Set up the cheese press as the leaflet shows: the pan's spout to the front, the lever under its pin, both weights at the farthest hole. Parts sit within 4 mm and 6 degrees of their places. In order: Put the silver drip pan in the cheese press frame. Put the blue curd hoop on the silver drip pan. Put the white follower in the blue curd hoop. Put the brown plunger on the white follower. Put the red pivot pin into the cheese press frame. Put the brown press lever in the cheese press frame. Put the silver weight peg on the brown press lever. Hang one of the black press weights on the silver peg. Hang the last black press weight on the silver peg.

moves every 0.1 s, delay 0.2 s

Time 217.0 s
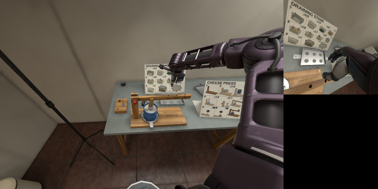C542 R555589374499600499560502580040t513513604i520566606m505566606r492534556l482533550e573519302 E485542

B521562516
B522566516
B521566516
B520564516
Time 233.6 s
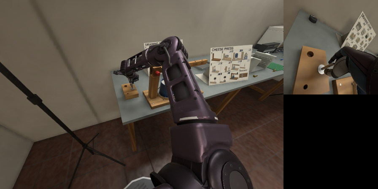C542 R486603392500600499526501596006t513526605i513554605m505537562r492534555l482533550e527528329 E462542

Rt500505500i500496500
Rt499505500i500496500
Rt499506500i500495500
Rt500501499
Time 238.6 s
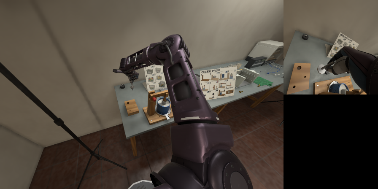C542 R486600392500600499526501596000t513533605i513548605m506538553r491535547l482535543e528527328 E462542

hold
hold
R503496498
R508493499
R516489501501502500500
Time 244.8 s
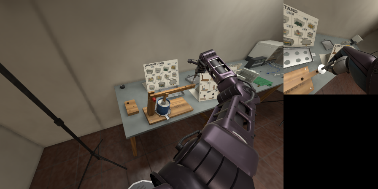C542 R601590398499600506558496582000t513533605i513548605m506538553r491536547l482535543e587560308 E462542

hold
hold
R499500499
R498502499
R498502499
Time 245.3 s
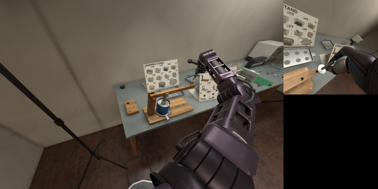C542 R601590398499600506558496582000t513533605i513548605m506538553r491536547l482535543e587559308 E462542

R498503499
R499502498
R499503498
R499503497
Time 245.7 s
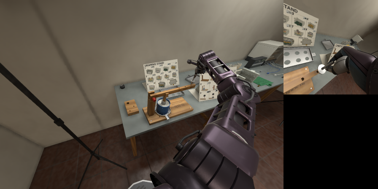C542 R601591399499600506558496582000t513533605i513548605m506538553r491536547l482535543e587559309 E462542

R499503498
R499503498
R499503498
R499503498
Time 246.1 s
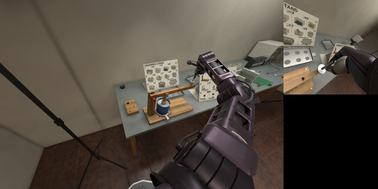C542 R601593399499600506558496582000t513533605i513548605m506538553r491536547l482535543e587560308 E462542

R499504498
R499505498
R499505497
R499504498
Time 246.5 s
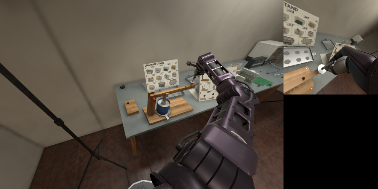C542 R601594399499600506558496582000t513533605i513548605m506538553r491536547l482535543e587561308 E462542

R499504498
R498504498
R498505498
R498505498
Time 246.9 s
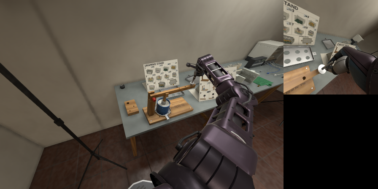C542 R601596399499600506558496582000t513533605i513548605m506538553r491536547l482535543e587562308 E462542

R499504498
R499503498
R499502498
R499502498
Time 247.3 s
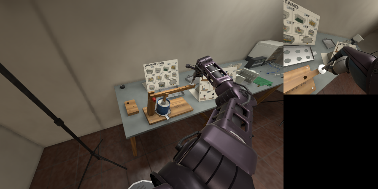C542 R601598399499600506558496582000t513533605i513548605m506538553r491536547l482535543e587563308 E462542

R499502498
R499502498
R499502498
R499502498
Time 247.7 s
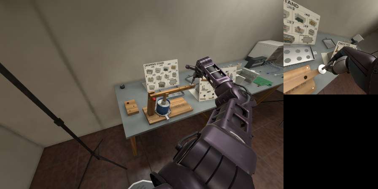C542 R601600399499600506558496582000t513533605i513548605m506538553r491536547l482535543e587564308 E462542

R499502498
hold
R499501498
R499499498
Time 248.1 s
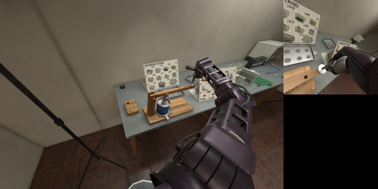C542 R601600399499600506558496582000t513533604i513548605m506538553r491536547l482535543e587564308 E462542

hold
hold
hold
hold
hold
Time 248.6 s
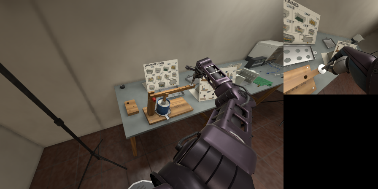C542 R601600399499600506558496582000t513533604i513548605m506538553r491536547l482535543e587564308 E462542

Rt500505498i501495498
Rt500501500i500499500
Rt500498500i500502500
Rt500496500i499504500
Rt500487500i499510500m500500502r500500501l500500501
Rt500478500i500520500m500500503r500497503l501497503
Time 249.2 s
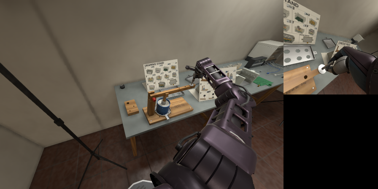C542 R601600399499600506558496582002t513530605i513552605m506538553r491536547l482535543e587564308 E462542

Rt500482500i500515500m500500504r500498505l500499503
Ri500508500m500500505r500499503l500499505
Rm500500505r500500502
Rt500499500m500499504r500501503l501499503
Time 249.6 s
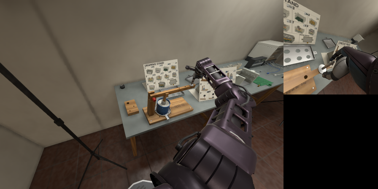C542 R601600399499600506558496582030t513511605i513568605m506538558r492534551l482534547e587564308 E462542

Rm500499503l501499502
Rr500500503l500500501
Rl500500501
hold
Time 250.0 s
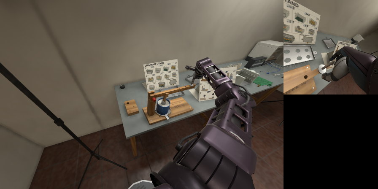C542 R601600399499600506558496582030t513510605i512568606m506536562r492534555l482533550e587564308 E462542

hold
R499497498
R499493498
R498489498
R498486498
R498483498
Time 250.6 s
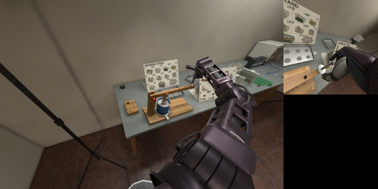C542 R601598399499600506558496582030t513510605i512568606m506536562r492534555l482533550e587563308 E462542

R498481497
R497480496
R497480495
R496481495
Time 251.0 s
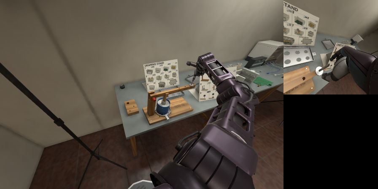C542 R601592398499600506558496582030t513510605i512568606m506536562r492534555l482533550e587561308 E462542

R496484495
R497488496
R498493497
hold
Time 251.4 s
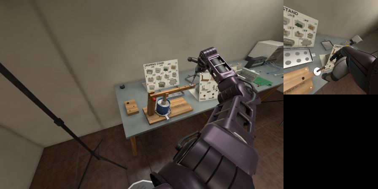C542 R600586397499600506558496582030t513510605i512568606m506536562r492534555l482533550e587559308 E462542

hold
hold
B500499502
B500496509
B500491520
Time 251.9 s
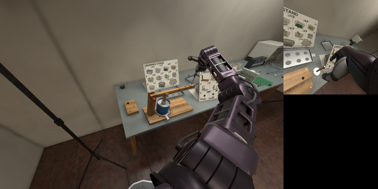C542 R600585397499600506558496582030t513510605i512568606m506536562r492534555l482533550e587559308 E462542

B500485531
B501480542
B501476551
B501472560
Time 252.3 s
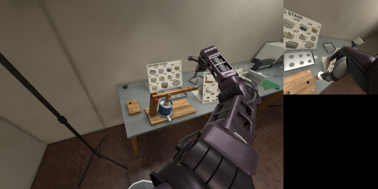C542 R600585397499600506558496582030t513510605i512568606m506536562r492534555l482533550e588559309 E462542

B501469567
B502465574
B502463579
R499500500 B503462582
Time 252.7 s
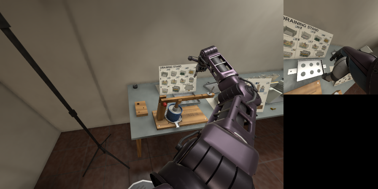C542 R600585397499600506558496582030t513510605i512568606m506536562r492534555l482533550e586559312 E462542

B503461585
B503460586
B502460586
B502461582
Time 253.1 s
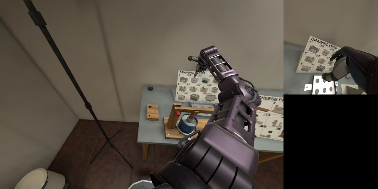C542 R600585397499600506558496582030t513510605i512568606m506536562r492534555l482533550e587559308 E462542

B502463578
B502466573
B502469568
B502472559
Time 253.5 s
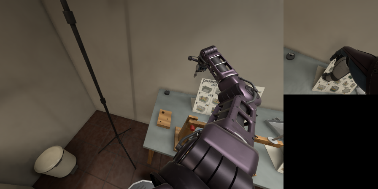C542 R600585397499600506558496582030t513510605i512568606m506536562r492534555l482533550e587559308 E462542

B501476551
B501481541
B500486531
B500491520
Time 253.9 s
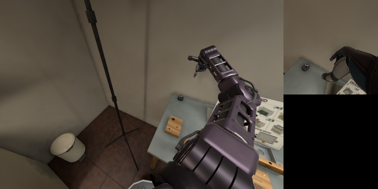C542 R600585397499600506558496582030t513510605i512568606m506536562r492534555l482533550e587559308 E462542

hold
hold
hold
Ri500501500 B500500501
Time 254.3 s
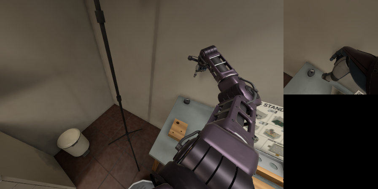C542 R600585397499600506558496582030t513510605i512568606m506536562r492534555l482533550e587559308 E462542

Rt500496500i501506500m499500508
Rt500489500i504512500m498510527
Rt500483499i505517499m499534539
Rt500483499i505512500m500545533
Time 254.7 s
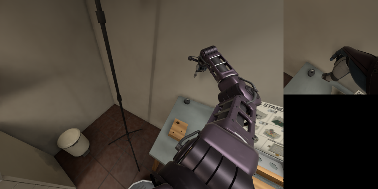C542 R600585397499600506558496582033t513508605i513572606m505536567r492534555l482533550e587559308 E462542

Ri504507499m501539515
Rt500495499i503504499m501522502
Rm501512499
hold
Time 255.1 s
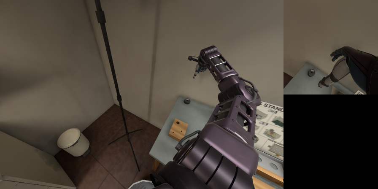C542 R600585397499600506558496582081t513491603i519587605m505581606r492534555l482533550e587559308 E462542

hold
R499504498500501500500t500507501i500493501m500494500
R500510497500502499500m500494500
R501521496500505499500t500506501m500494500e501511497
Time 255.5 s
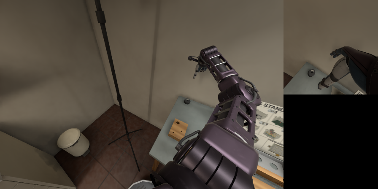C542 R600585397499600506558496582081t513490603i520589604m505590605r492534555l482533550e587559308 E462542

R501530495500507498500t500505501i500498500m500498500
R502539495501508498500t500501500m500498500e503511495
R502545494501509498500
R503548494501510498500
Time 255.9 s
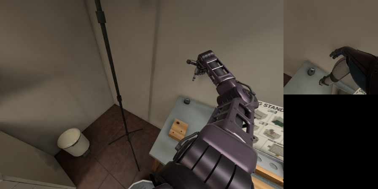C542 R601596396501600506564495577071t513498605i520581605m505583605r492534555l482533550e588564307 E462542

R503548494501511497500
R503546494500511497500
R502546494500511497500
R501544494501509498500
